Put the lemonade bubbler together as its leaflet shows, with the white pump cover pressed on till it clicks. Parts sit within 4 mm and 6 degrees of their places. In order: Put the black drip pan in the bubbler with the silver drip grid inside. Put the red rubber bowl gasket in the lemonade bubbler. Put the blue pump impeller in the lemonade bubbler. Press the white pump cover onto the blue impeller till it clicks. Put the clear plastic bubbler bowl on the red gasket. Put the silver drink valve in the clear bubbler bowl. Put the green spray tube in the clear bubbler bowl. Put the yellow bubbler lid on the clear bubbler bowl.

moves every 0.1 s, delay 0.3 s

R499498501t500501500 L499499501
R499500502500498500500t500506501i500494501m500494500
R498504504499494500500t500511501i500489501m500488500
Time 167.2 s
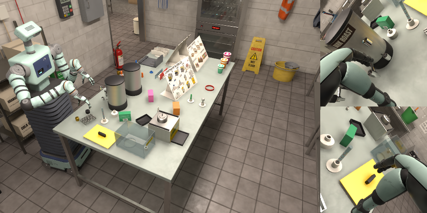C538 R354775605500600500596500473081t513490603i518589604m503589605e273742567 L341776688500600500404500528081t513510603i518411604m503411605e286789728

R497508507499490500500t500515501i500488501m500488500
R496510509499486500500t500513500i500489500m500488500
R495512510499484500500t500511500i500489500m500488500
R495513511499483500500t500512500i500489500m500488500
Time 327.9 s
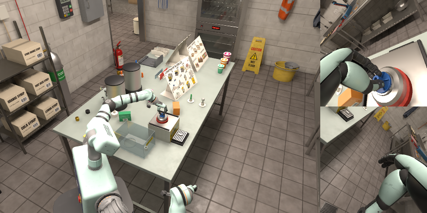C538 R532748392499600500558501582081t513475595i518604595m503605597e501747317 L506780586505600497400504494010t512473605i518453606m503449606e415739558

Lt501508500i500489500m500494500
Li500492500
Lt501504500
Lt501500500
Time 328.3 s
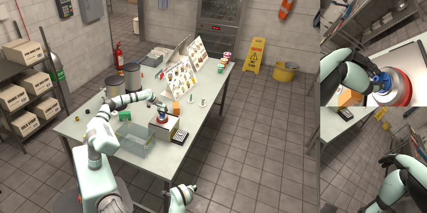C538 R532748392499600500558501582081t513475595i518604595m503605597e501747317 L506780586505600497400504494021t512478604i518446606m503443606e415739558

Lt500499500
Lm501500500
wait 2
L499487500t500505500i500495500m500495500
L496476501500499500500t500510500i500490500m500489500
L486475505500494500500t500516500i500485500m500484500
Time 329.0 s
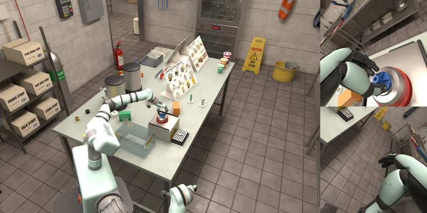C538 R532748392499600500558501582081t513475595i518604595m503605597e501747317 L506779586504600497400504494028t513481604i518440606m504441606e415739558

L474480511500488500500t500518500i500483500m500482500
L466490515500484500500t500515500i500486500m500486500
L463500517500483500500i500491499
L463507518500483501500m500496499
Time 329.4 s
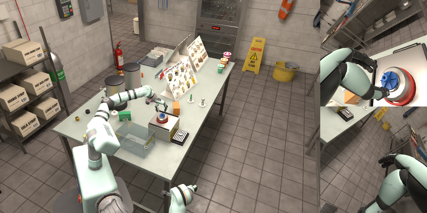C538 R532748392499600500558501582081t513475595i518604595m503605597e501747317 L499770590505600497402504482063t513498605i518423606m504423606e409734558

L463510517500483501500
L463510517500482501500
L463510517500482501500
L463510517500483501500
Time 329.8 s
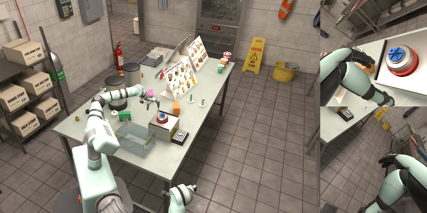C538 R532748392499600500558501582081t513475595i518604595m503605597e501747317 L484773597505600499409504459075t513504605i518417605m504417605e395730556

L463510517500483501500
L463511517500482501500
L463511517500482501500
L463510517500483501500
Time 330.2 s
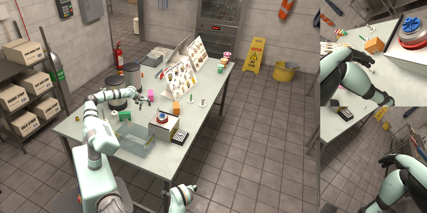C538 R532748392499600500558501582081t513475595i518604595m503605597e501747317 L468778605504600500423503436075t513504605i518417605m504417605e385726554

L464509517500483500500
L463510517500483501500
L463511517500483501500
L463510517500482501500
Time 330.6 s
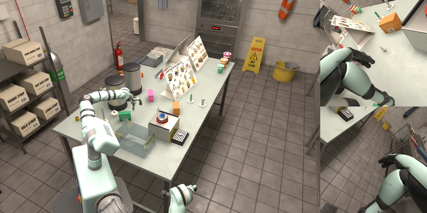C538 R532748392499600500558501582081t513475595i518604595m503605597e501747317 L452784614503600500444502417075t513504605i518417605m504417605e379724551

L464510517500482501500
L464510517500483501500
L463510517500483501500
L463510517500482501500
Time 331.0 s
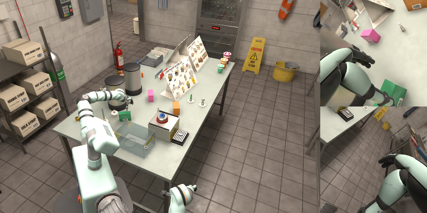C538 R532748392499600500558501582081t513475595i518604595m503605597e501747317 L436789622502600501468501405075t513504605i518417605m504417605e377723550

L463511517500482501500
L464511517500483501500
L464513516500483501500
L466517516500483500500
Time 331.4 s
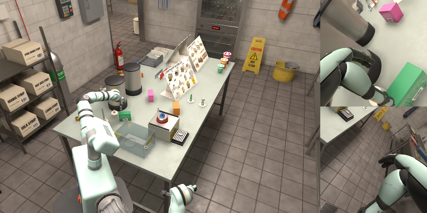C538 R532748392499600500558501582081t513475595i518604595m503605597e501747317 L417795631501600500498500400075t513504605i518417605m504417605e377724550

L470521514500485500500
L479520509500490501500
L490516504501495501500
L496509501
